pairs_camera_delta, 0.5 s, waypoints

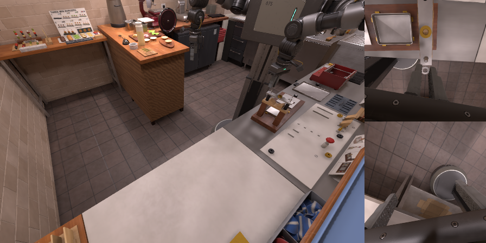R 75 -436 991, 0 71 71, 23 -69 69, 110. L 511 -207 862, 0 71 71, -90 31 -31, 14. Base. Camera 1580, 0 -70 -71

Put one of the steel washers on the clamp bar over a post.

R: position x=+1 y=+1 z=-1 rotation rx=+0.1 ry=+0.0 rz=+0.0 | L: position x=+0 y=+3 z=+5 rotation rx=+0.3 ry=-0.1 rz=+0.0 grip=-14 | base forward=+0 left=+0 turn_left=+0.0
